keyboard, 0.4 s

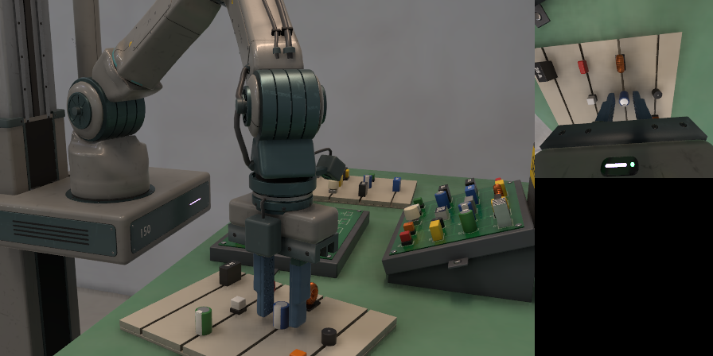R 17 295 597, 0 100 1, 81 0 -59, 32. Camera 327, 0 24 97, 100 -1 0

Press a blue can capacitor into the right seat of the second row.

> f1 x32
